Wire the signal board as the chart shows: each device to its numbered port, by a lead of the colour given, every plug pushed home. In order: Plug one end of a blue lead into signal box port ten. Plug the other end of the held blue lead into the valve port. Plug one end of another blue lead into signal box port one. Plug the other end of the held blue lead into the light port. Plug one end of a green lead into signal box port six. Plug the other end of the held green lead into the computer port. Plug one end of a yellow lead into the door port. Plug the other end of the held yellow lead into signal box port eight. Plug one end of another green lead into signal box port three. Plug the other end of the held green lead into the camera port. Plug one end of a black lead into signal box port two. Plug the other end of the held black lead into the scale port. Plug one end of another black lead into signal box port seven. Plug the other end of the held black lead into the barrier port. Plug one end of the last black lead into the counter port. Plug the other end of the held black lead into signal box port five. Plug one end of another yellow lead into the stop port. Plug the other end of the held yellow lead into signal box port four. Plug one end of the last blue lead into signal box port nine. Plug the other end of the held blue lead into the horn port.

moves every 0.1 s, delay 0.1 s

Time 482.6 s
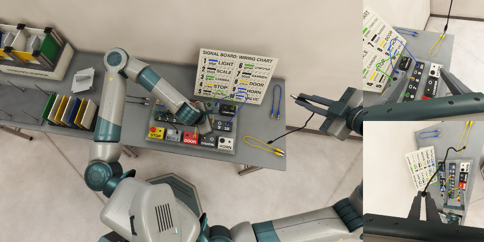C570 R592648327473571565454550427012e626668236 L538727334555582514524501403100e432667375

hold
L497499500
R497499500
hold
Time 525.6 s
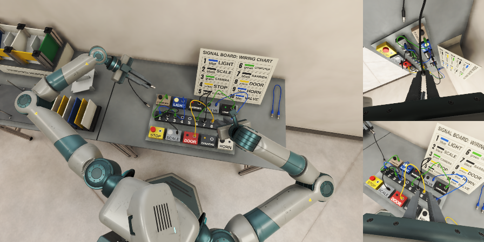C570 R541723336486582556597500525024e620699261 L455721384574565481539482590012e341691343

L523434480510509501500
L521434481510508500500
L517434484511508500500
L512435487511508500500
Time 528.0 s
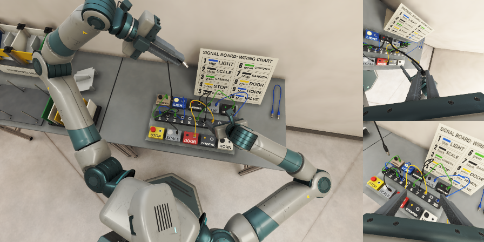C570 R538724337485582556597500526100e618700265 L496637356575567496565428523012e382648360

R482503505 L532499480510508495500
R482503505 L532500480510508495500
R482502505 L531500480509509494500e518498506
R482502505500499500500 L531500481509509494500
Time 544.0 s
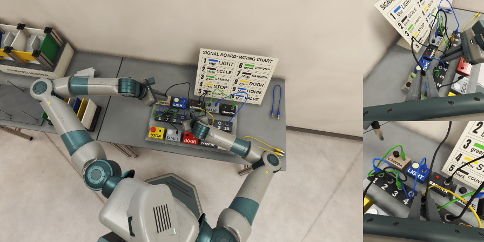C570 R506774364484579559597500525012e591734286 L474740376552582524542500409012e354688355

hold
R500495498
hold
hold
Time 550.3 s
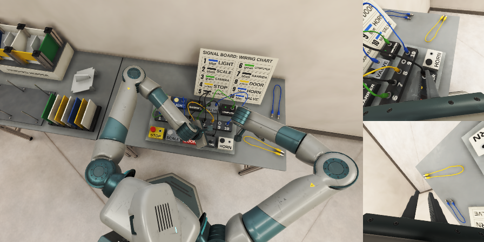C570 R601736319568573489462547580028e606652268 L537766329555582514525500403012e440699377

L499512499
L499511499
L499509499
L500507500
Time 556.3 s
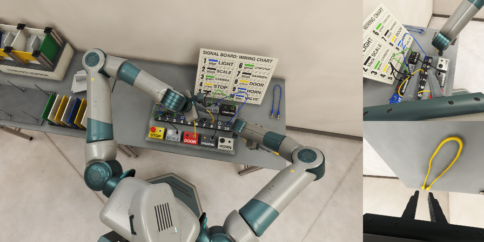C570 R619775314577558473533500594028e608684279 L524723346556582514525500403024e412669376

hold
R506503498500502500484
R512508496500504500500
R521516493500508500500e502513499
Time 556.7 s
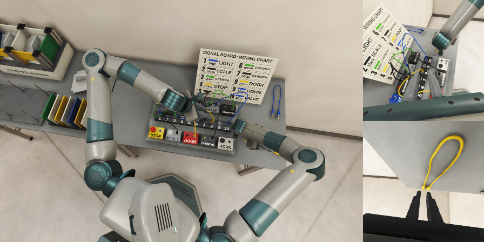C570 R620775314577558472534500594012e609684278 L524723346556582514525500403024e412669376

R526522491500510499500
R521525492
R513524495
R505516498501501500500
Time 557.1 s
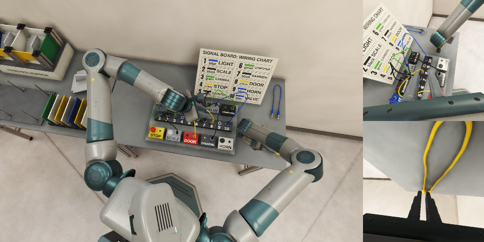C570 R627782311574557465542500591012e610689278 L524724346556582514525500403024e412669376

R501508499501500500532
hold
hold
hold
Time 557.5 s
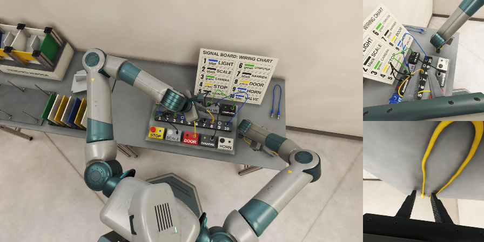C570 R628785311574557465543500590044e610692278 L524723346556582514525500403024e412669376

R500498499
R499490499
R499481499
R496477500
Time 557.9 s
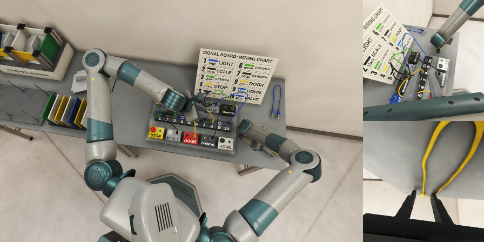C570 R628784311574557465543500590044e610692278 L524724346556582514525500403024e412669376

R493479502
R491483503
R491485504
R493489503
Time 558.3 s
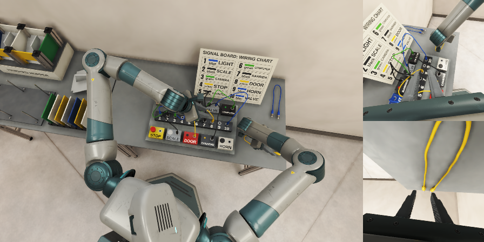C570 R626778312574557465543500590044e610688277 L524723346556582514525500403024e412669376

hold
R498497499
hold
hold
R500499499500500500540
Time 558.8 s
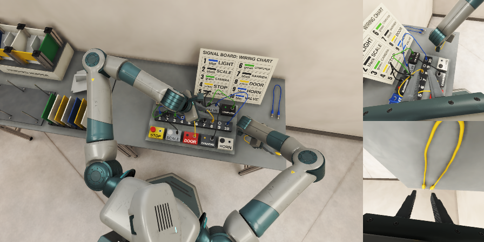C570 R625776313574557465543500590044e609686278 L524723346556582514525500403024e412669376

R500499499500500500540
R500499499500500500540
R499499499500500500533
hold
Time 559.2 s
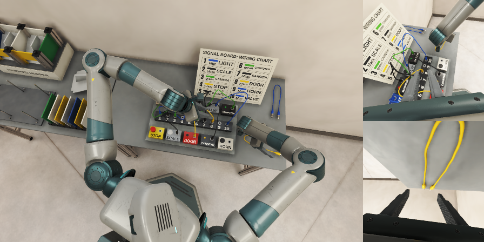C570 R625776313574557465543500590100e609686278 L524723346556582514525500403024e412669376

hold
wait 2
R504501497500499500460
R508503495500498500460
R515507491500497500460
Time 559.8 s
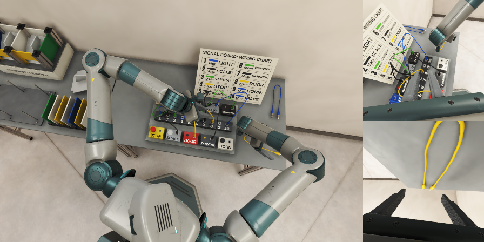C570 R625776313574557465543500591109e610686278 L524723346556582514525500403024e412669376

R519510489500495500460e509501488
R521515488500495500460
R518517490500495500486e510513487
R512519493500496500500e508519490
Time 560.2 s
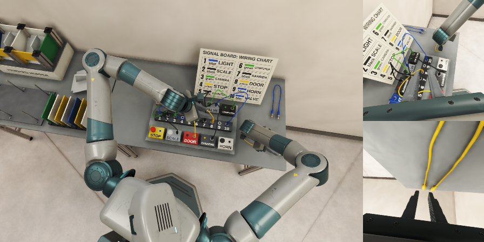C570 R630779310576557468538500592029e612687274 L524723346556582514525500403024e412669376

R506516496e507521491
R502512498
R501508498
R500504499
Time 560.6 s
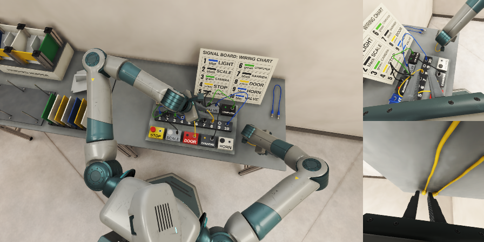C570 R633785308577557471535500594025e615692271 L524724346556582514525500403024e412669376

hold
hold
R499501499500500500475
hold
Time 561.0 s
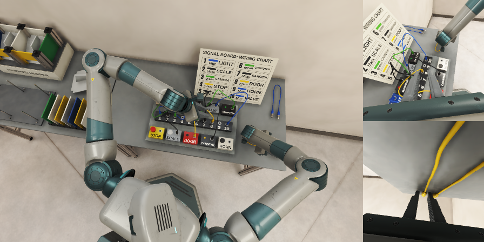C570 R634786308577557471535500594025e615693271 L524723346556582514525500403024e412669376

hold
hold
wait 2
R500492499
R500482499
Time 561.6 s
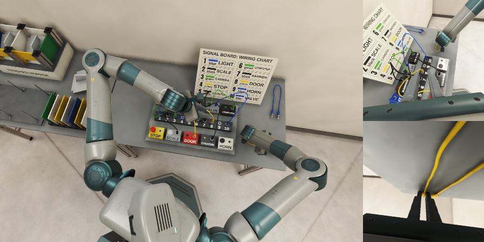C570 R633786308577557471535500594013e615694271 L524723346556582514525500403024e412669376

R500465500
R499451500
R500439503499496501500e504457487
R502431507498490502500
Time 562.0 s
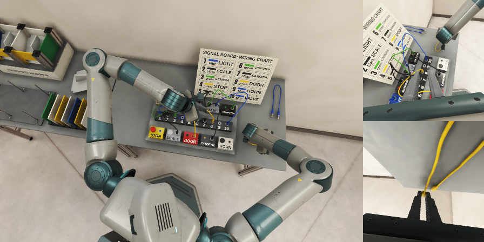C570 R633778308577557471535500594013e616688268 L524724346556582514525500403024e412669376

R504428513496482503500
R505427518495476504500
R505427521494472505500
R503427523493470505500e503450462
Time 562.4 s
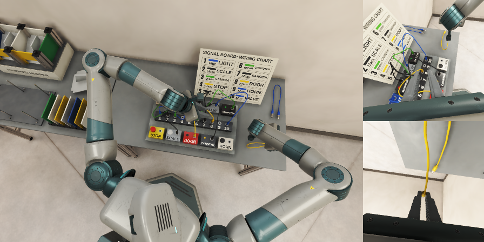C570 R635756312579559482519504598013e618672261 L524723346556582514525500403024e412669376

R501428523492469504500e500452462
R499428523492469503500e498456462
R497428523491469503500e498461461
R495428522490470502500e497465463
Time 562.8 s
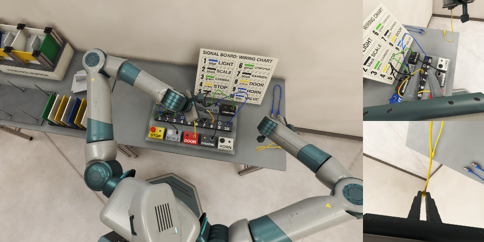C570 R636733320578563504485513598013e619656248 L524723346556582514525500403024e412669376

R494428521490470501500e495469466
R492428520490470501500e494472469
R491428519489470500500e493474471
R489427518489469499500e492476474
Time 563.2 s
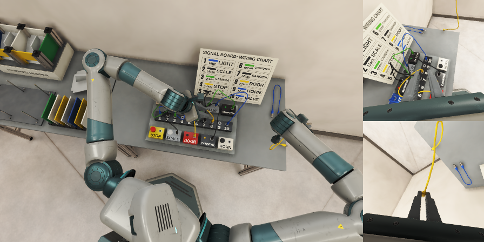C570 R634710327572566522453522586013e617645236 L524724346556582514525500403024e412669376

R487428516489469497500e491477479
R484429514489470497500
R480432512488470496500
R476435511488470495500
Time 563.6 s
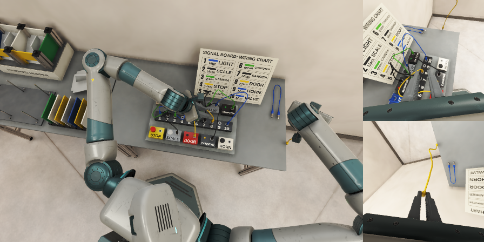C570 R631687333563569536429533562013e615637227 L524723346556582514525500403024e412669376

R472439511489470493500
R468442510490470492500e486481497
R465446509490471491500
R461450508490471490500
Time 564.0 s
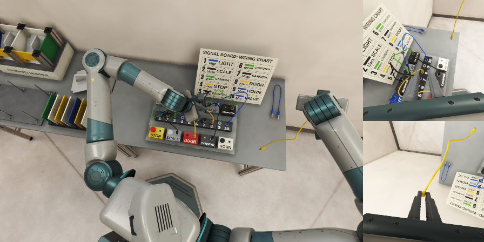C570 R623667337553571546415544530013e611631224 L524724346556582514525500403024e412669376

R457455507491471490500 L499499499
R454459507492470489500
R451463507493470489500
R449466506494470488500 L500499499500500500540
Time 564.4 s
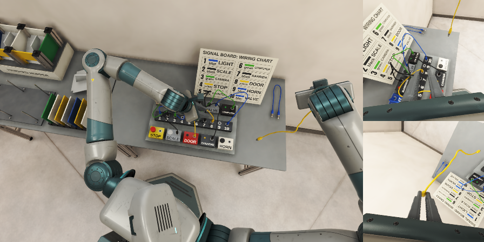C570 R610652339545571555416555497013e607625224 L524723346556582514525500403024e412669376

R447470505495471488500e489488504 L501500497500500500540
R446474504496471487500 L502500496500500500540
R445478503497471487500 L505501493500500500537
R446482502498471487500 L508502491
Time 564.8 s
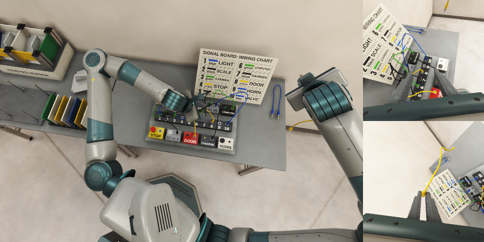C570 R593642342535569564430564468013e603622225 L525724346556582514525500403064e412669376

R446486501499470488500 L510502489
R447490500500470488500 L511503488
R447493499501470488500e502503502 L512502488
R448497498502470488500e504505502 L512503488500501500500
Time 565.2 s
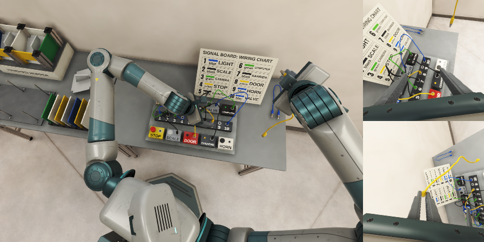C570 R576637343522566572455572447013e603621225 L528725343556582514525500403100e417669376

R448499498503470489500 L512502488
R449500497504470489500 L511503487
R450501497504470490500 L512503487
R452501496505470491500 L512503488
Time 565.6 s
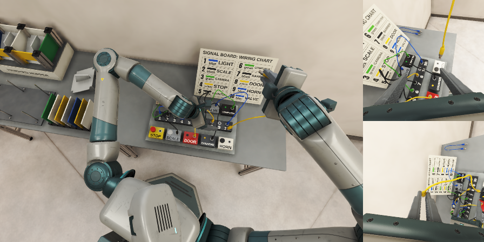C570 R560637342506562578484578439013e604623226 L532726339556582514524500403100e423669376

R455501494506469492500 L511502489
R458500493506469492500e515520507 L510502489
R462500491507469493500e516522508 L508502490
R466500491507469494500e516525510 L507501492500501500500
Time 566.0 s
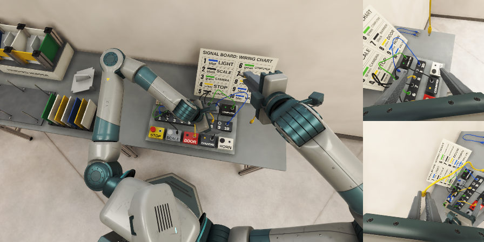C570 R545637341485558580512581443013e608628228 L536727336556582514524500403100e430669376

R470500490507470495500
R475500490507471496500
R480499490507474497500
R484499491506477498500
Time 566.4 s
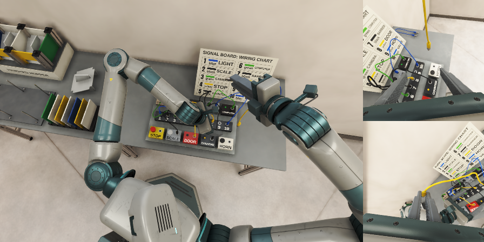C570 R535638338462554575535584458013e613636231 L538727334555582513524500403100e432669376

R488499492505483499500
R491499494503487499500
hold
hold
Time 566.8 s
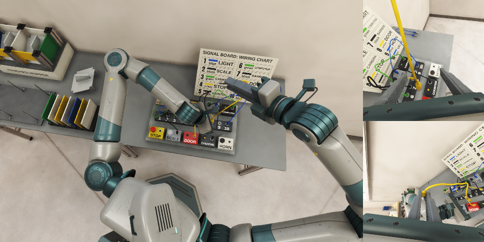C570 R531638336447550569544585471013e617643234 L538727334556582513523500403100e432669376

hold
hold
hold
hold
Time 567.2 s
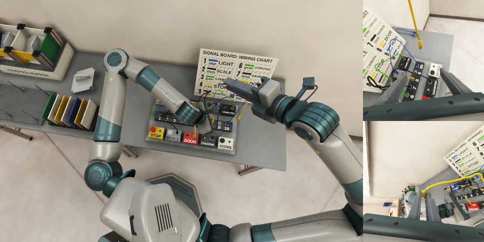C570 R531638336445550567545585473013e617644235 L538727334556582513523500403100e432669376

L499500499
R497500499
hold
hold
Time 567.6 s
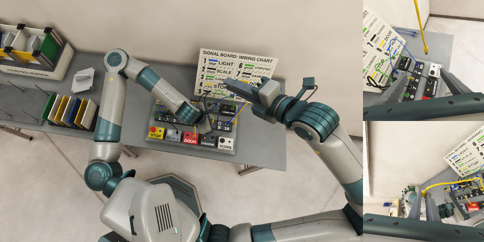C570 R531638336445550567545585473013e617644235 L538727334556582513523500403100e432669376

hold
hold
hold
hold
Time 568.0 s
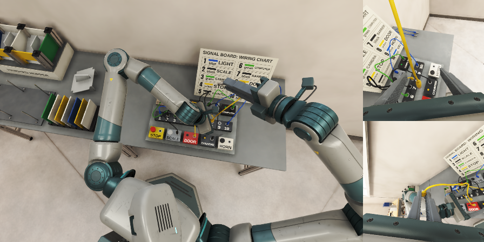C570 R530638336445550567545585473013e617644235 L538727334556582513523500403100e432669376

hold
hold
hold
hold
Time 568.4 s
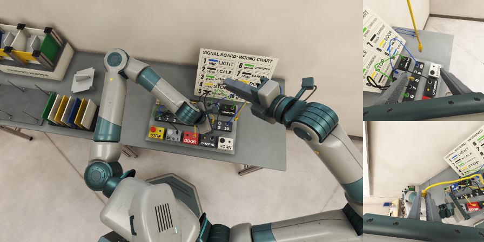C570 R530638336445550567545585473013e617644235 L538727334556582513523500403100e432669376

hold
hold
hold
hold
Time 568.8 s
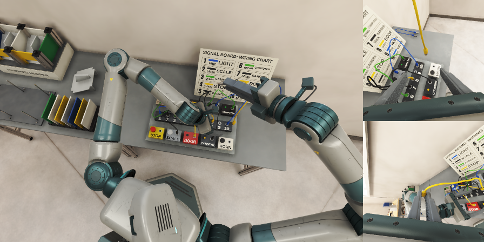C570 R530638336445550567545585473013e617644235 L538727334556582513523500403100e432669376

hold
hold
hold
hold
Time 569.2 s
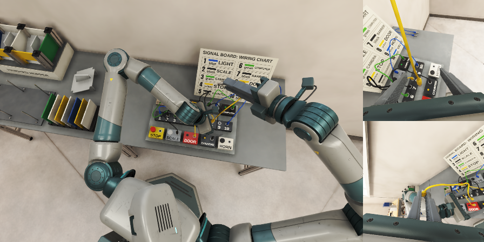C570 R530638336445550567545585473013e617644235 L538727334556582513523500403100e432669376

hold
hold
hold
hold
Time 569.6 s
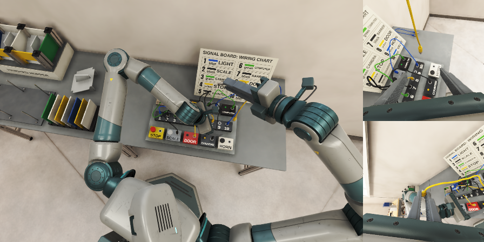C570 R530638336445550567545585473013e617644235 L538727334556582513523500403100e432669376

hold
hold
hold
hold
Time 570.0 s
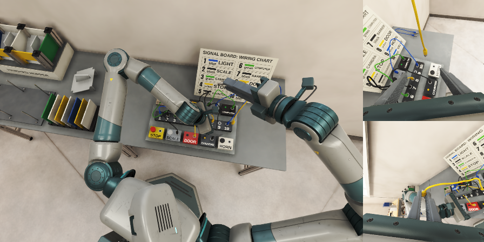C570 R530638336445550567545585473013e617644235 L538727334556582513523500403100e432669376

hold
hold
hold
hold
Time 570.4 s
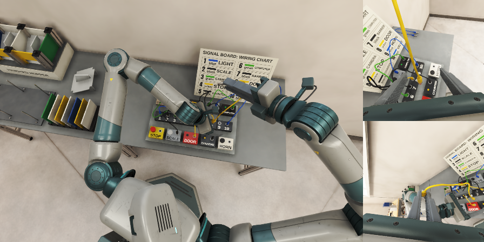C570 R530638336445550567545585473013e617644235 L538727334556582513523500403100e432669376

hold
hold
hold
hold
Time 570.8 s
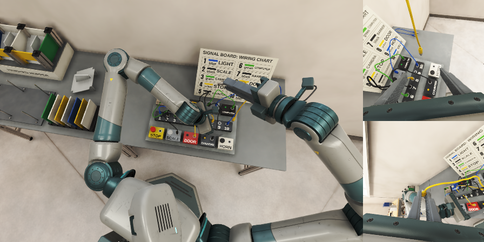C570 R530638336445550567545585473013e617644235 L538727334556582513523500403100e432669376

hold
hold
hold
hold
